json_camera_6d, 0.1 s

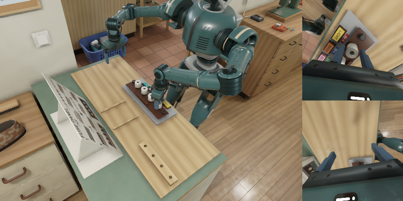R -207 -253 1234, -5 69 73, 74 -46 49, 110. L 40 16 1084, -5 69 73, -44 64 -63, 46. Base. Camera 873, 5 -69 -73
{"right": {"position": [-0.207, -0.253, 1.234], "rotation": [-0.673, -0.559, 0.484, 0.738, -0.464, 0.490], "gripper": 0.110}, "left": {"position": [0.040, 0.016, 1.084], "rotation": [0.899, 0.348, -0.268, -0.436, 0.639, -0.634], "gripper": 0.046}, "base": [0.000, 0.000, 0.000]}

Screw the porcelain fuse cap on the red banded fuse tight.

{"right": {"position": [-0.207, -0.253, 1.234], "rotation": [-0.673, -0.559, 0.484, 0.738, -0.465, 0.489], "gripper": 0.110}, "left": {"position": [0.040, 0.015, 1.085], "rotation": [0.971, 0.205, -0.127, -0.236, 0.698, -0.676], "gripper": 0.046}, "base": [0.000, 0.000, 0.000]}
